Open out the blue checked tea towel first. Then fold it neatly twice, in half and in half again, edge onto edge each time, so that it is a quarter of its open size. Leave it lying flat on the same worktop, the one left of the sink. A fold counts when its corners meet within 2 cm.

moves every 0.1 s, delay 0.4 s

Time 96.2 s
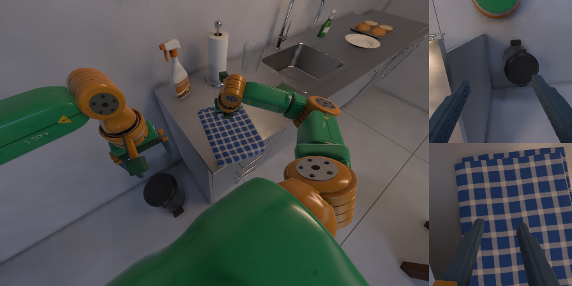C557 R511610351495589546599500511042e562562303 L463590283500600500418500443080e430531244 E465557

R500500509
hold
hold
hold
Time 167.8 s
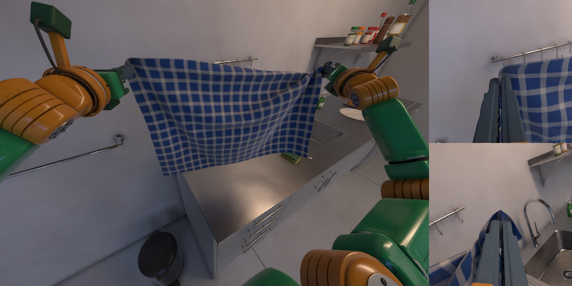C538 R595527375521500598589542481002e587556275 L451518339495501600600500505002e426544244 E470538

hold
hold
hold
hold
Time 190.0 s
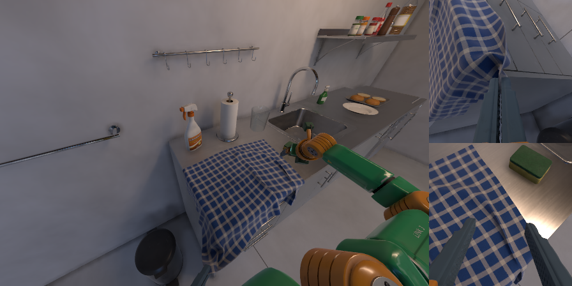C538 R587609355520576561595501468063e589562271 L497640271541558571511574434002e424592224 E470538

R535503476501507498500e500508480
R522501484500505499500
R509500492
hold
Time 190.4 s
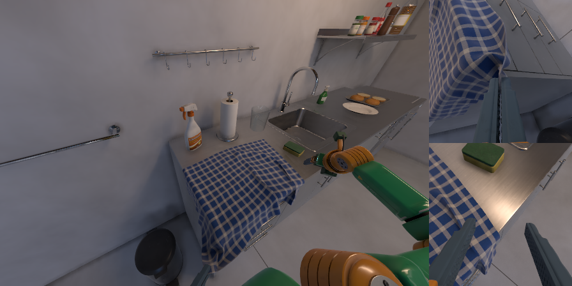C538 R607610342528575559590501456063e592567258 L497640271540558571511574434002e424592224 E470538

R500500499
R499500500500500499486
R493507508501501499500
R485515518502503499477
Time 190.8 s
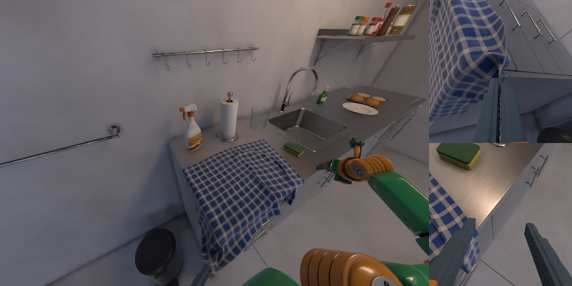C538 R615611337532575558587501451063e592569252 L497640271540557571511574434002e424592224 E470538

R479522526503504498500
R475525530503505498494
R476526528504504498500
R479526524504503498500e489484540
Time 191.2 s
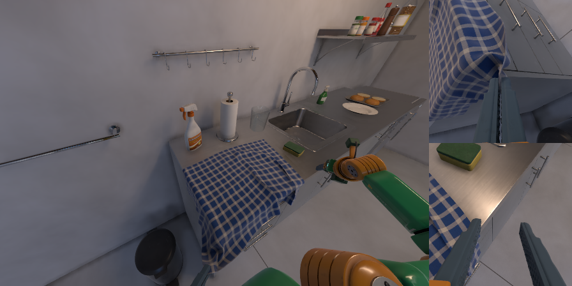C538 R613613339534574558586500450039e592569254 L497640271540557571511574434002e424592224 E470538

R482527518504502499500e485479541
R485527513503502499500e480481541
R489523508e481489533
R494518503500500501497e485497520
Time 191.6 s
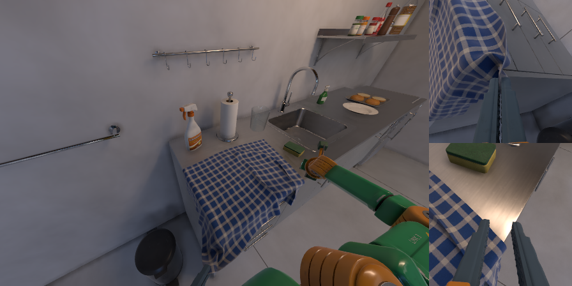C538 R604623351540570559583499444028e590567266 L497640271540558571511574434002e424592224 E470538

R497514498500500501500e491501511
R499511497e493502506
R499507498
R499502498
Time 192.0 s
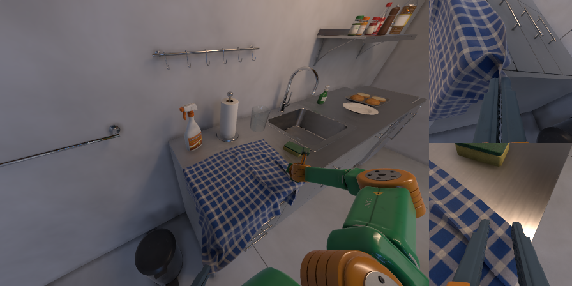C538 R600633357544567560581499442028e582560283 L497640271540558571511574434002e424592224 E470538

R499502499499500501500
hold
R500502499
hold
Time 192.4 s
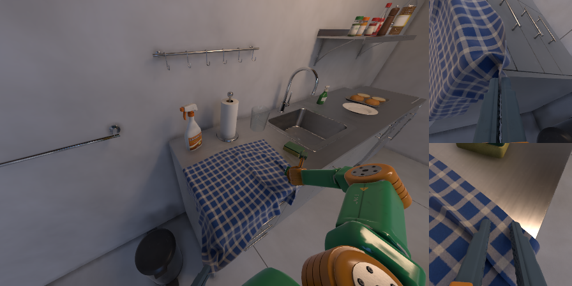C538 R600636358544566561581499442025e580560287 L497640271540557571511574434002e424592224 E470538

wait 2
R497502508500499500500
R494502517501498500500
R493503523501497500500e484506514
R495503522502498500500e486510512
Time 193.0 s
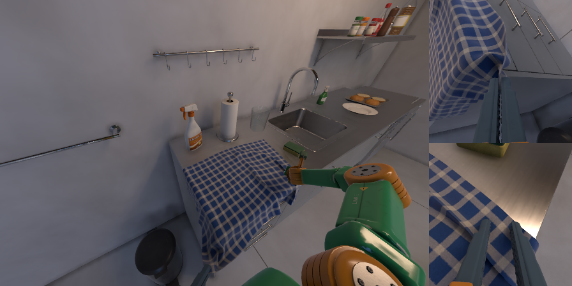C538 R600636358544567560581499442025e580560287 L497640271540557571511574434002e424592225 E470538

R501504517502499499500e489510507
R509504513502499499500e492510505
R517505512502500500500e492512505
R522506514502501500500e489516504
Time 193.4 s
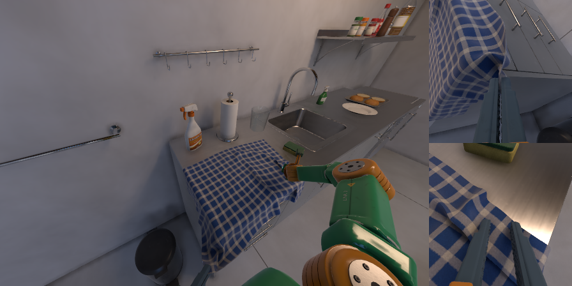C538 R598636364543565562583499444025e575561291 L497640271540557571511574434002e424593225 E470538

R523507513
R520507511501501500500
R513507508501500500500
hold
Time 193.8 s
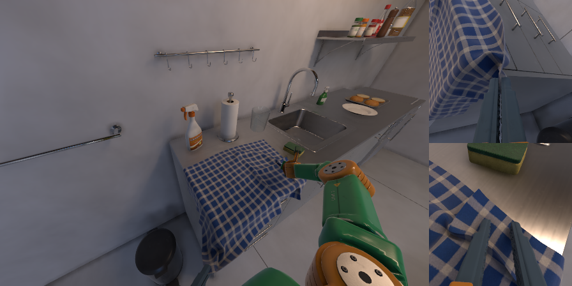C538 R602636370544562565583499444025e572565294 L498640272541557571511574434002e425593225 E470538

hold
hold
hold
hold
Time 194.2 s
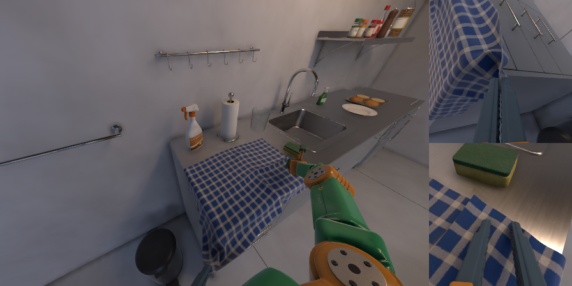C538 R609635374546560566582499443025e568571296 L498640272541557571511574434002e426593226 E470538

hold
hold
hold
hold
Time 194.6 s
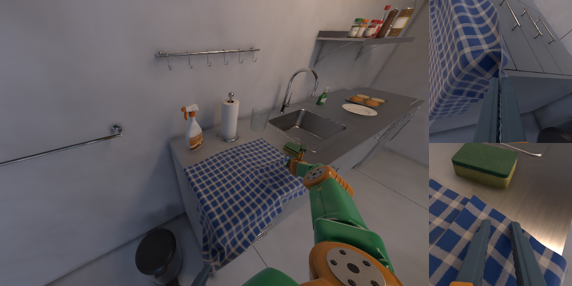C538 R609635374546559566582499443025e568572296 L498640272541557571511574434002e426593226 E470538

hold
hold
hold
hold
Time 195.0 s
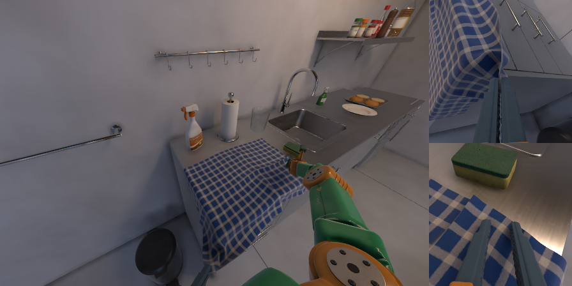C538 R609635374546559566582499443025e568572296 L498640272541557571511574434002e426593226 E470538

hold
hold
hold
hold
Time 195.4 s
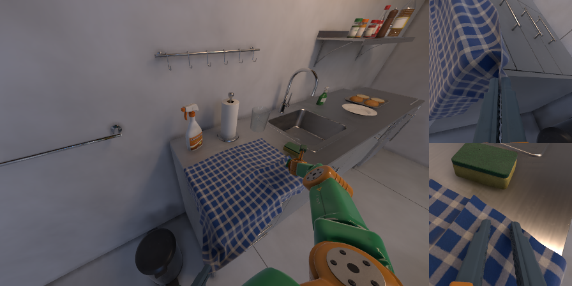C538 R609635374546559566582499443025e568572296 L498640272541557571511574434002e426593226 E470538

hold
hold
hold
hold
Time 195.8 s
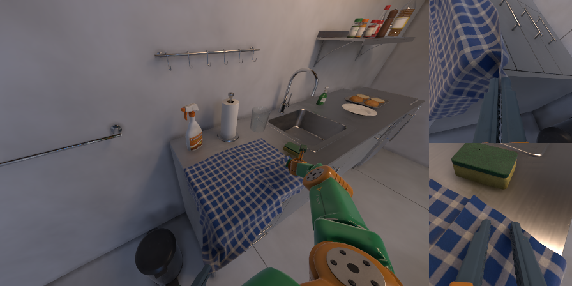C538 R609635374546559566582499443025e568572296 L498640272541557571511574434002e426593226 E470538

hold
R496495500498499502506e514487495
R490481499497497503512
R483471498497495503500
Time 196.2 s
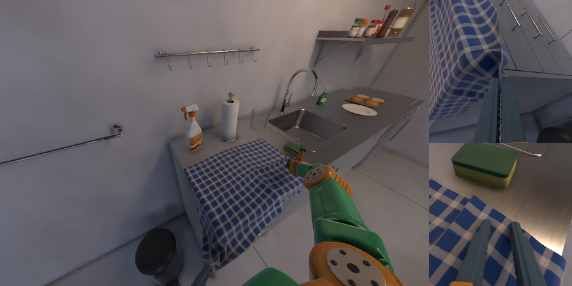C538 R609635374546559566582499443025e568572296 L498640272541557571511574434002e426593226 E470538

R476471494497494502508
R464476496498491502500
R453482501497487502508
R444488507497484501500
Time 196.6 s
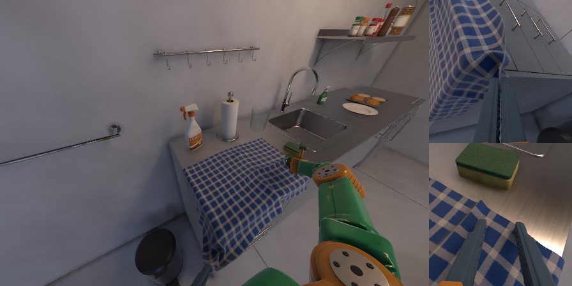C538 R606632372544562565583499444037e572566292 L497640271541558571511574434002e424592224 E470538

R437492511497482501507
R434495512497481501500
R433496511498481501504
R435500508500482501500
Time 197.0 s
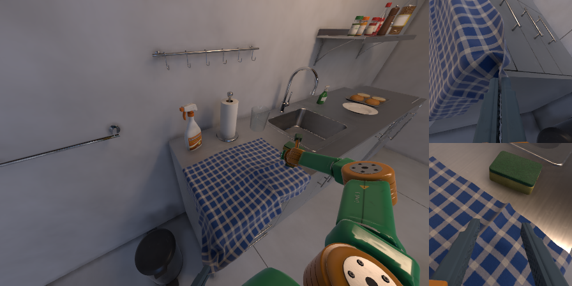C538 R592624372534566567589500455053e578560288 L497640271540557571511574434002e424592224 E470538

R438505505501483501503
R440513503501484501500e476504516
R443519502501485501500
R456520502501488500500
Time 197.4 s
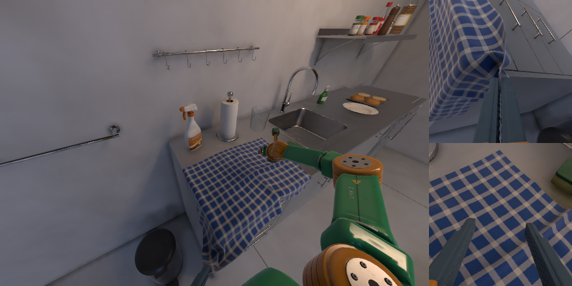C538 R566622377516570570598499479064e573559292 L497640271540558571511574434002e424592223 E470538

R471519500500492500500
R485517499500496501500
R493515498
R497513498
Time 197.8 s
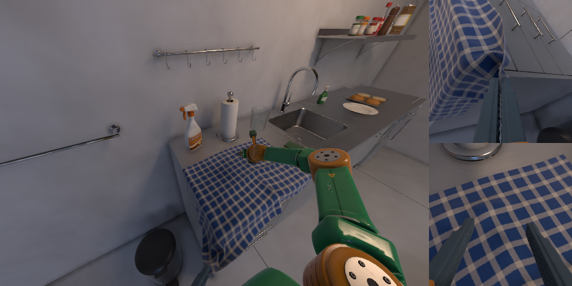C538 R544626380502569573600499498067e564561298 L497640271540558571511574434002e424592224 E470538

R498510498
R499506498
hold
hold
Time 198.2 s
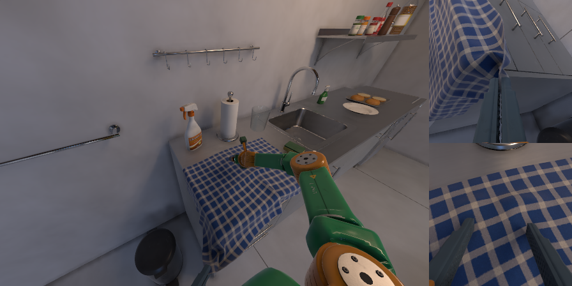C538 R534634381495569573600500507067e558566300 L498640271540558571511574434002e424592224 E470538

hold
hold
R497505505500500502500 L498500499
R494505511501500502500 L495499497
